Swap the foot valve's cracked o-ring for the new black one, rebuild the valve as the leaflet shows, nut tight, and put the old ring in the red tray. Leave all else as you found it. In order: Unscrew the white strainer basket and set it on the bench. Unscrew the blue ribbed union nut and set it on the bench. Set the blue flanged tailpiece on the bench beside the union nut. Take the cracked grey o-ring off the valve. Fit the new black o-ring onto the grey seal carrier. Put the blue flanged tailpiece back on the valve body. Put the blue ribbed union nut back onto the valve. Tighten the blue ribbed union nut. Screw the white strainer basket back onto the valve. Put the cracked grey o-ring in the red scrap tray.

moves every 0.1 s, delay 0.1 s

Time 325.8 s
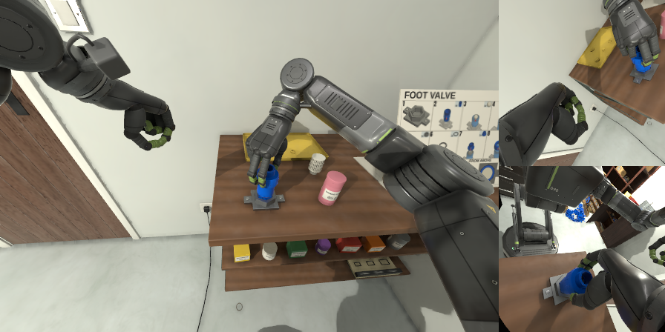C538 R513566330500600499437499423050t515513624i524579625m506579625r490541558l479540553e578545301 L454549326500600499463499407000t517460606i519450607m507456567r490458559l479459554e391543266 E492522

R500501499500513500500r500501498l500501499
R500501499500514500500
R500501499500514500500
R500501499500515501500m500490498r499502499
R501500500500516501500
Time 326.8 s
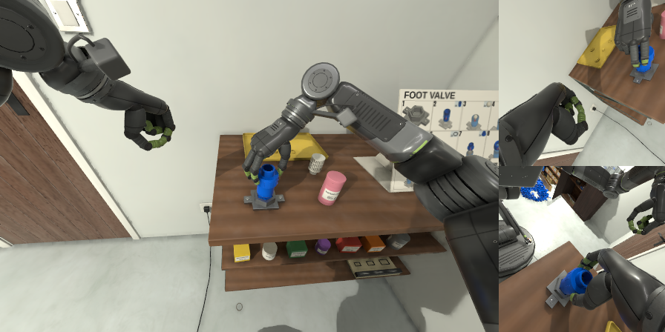C538 R514566329500600499407499464050t514514624i524579625m506579625r489543556l478542551e592546297 L454549326500600499463499407000t517460606i519450607m507456567r490458559l479459554e391543267 E492522

R501500499501519500500
R501500499500519500500t503521497
R500500500500520500500
R500500500500520500500
R501500499500520500500
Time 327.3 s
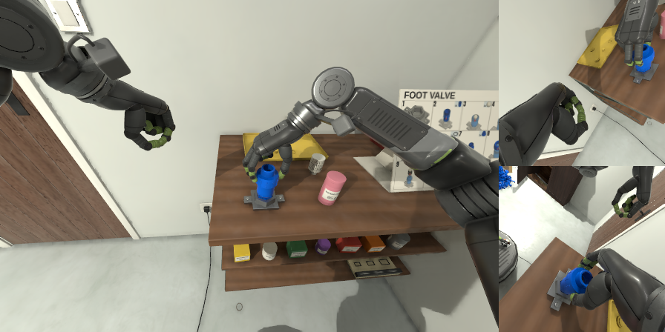C538 R514566329500600499400499497050t515514624i524579625m506579625r489543556l478542551e598545293 L454549326500600499463499407000t517460606i519450607m507456567r490458559l479459554e391543267 E492522

R501500499500520500500
R501500499500520500500
R501500499500521500500
R501500499500521500500
R501500499501521500500
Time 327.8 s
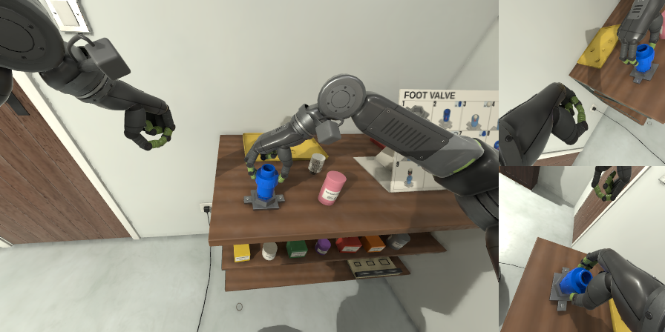C538 R514566329499600499405499532050t515514624i524579625m506579625r489543556l478542551e602543290 L454549326500600499463499407000t517460606i519450607m507456567r490458559l479459554e391543267 E492522

R500500499501521500500
R500500499500520500500
R500500499500521500500
R501500499500521500500
R501500499500521500500
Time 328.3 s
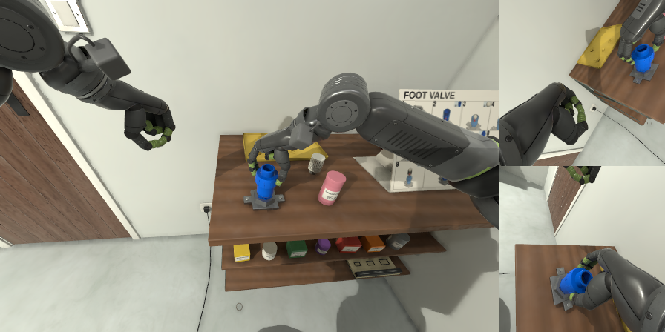C538 R513566328499600500423499564050t515514624i524579625m506579625r489543556l478542551e603540289 L454549326500600499463499407000t517460606i519450607m507456567r490458559l479459554e391543267 E492522

R500500499500521499500
R500500499500521499500
R500500499500520500500
R501500499500520500500
R501500498500520500500
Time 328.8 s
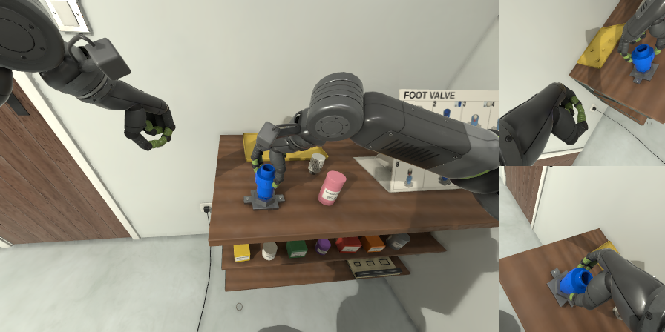C538 R513566328499600500450499587050t515514624i524579625m506579625r489543556l478542551e600536290 L454549326500600499463499407000t517460606i519450607m507456567r490458559l479459554e391543267 E492522

R500500499500520499500
R500500499500520499500
R500500499500519500500
R501500498500519500500
R501500499500518500500
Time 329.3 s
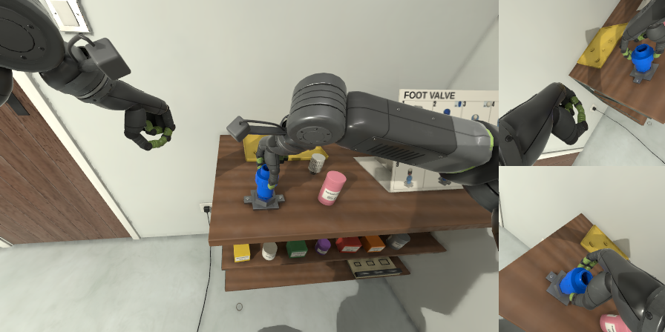C538 R513566328499600501482499598050t515514624i524579625m506579625r489543556l478542551e594532293 L454549326500600499463499407000t517460606i519450607m507456567r490458559l479459554e391543267 E492522

R500500499500518499500
R500500499500518499500
R500500499500517500500
R501500499500516500500
R501500499500516500500
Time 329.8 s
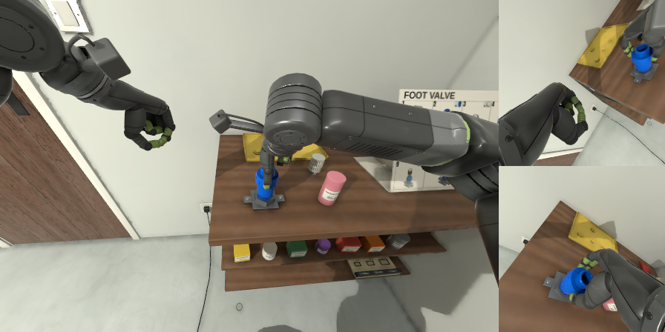C538 R512566328499600501513499599050t515514624i524579625m506579625r489543556l478542551e587530295 L454549326500600499463499407000t517460606i519450607m507456567r490458559l479459554e391543267 E492522

R500500498500516499500
R500500499500515500500
R500500499499514500500
R501500499499513500500
R501500498500512499500
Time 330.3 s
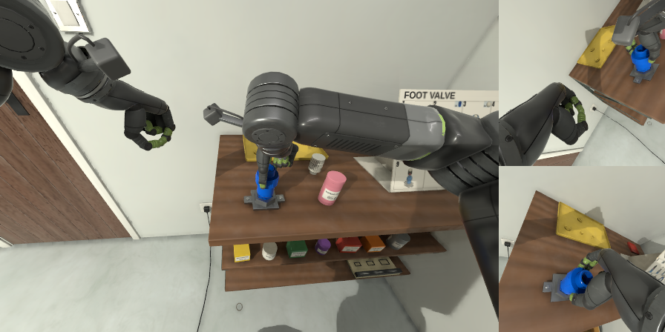C538 R512566328499600501538499592050t515514624i524579625m506579625r489543556l478542551e580528297 L454549326500600499463499407000t517460606i519450607m507456567r490458559l479459554e391543267 E492522

R501500498500512500500
R500500499500509500500
hold
hold
R501500498500500500500
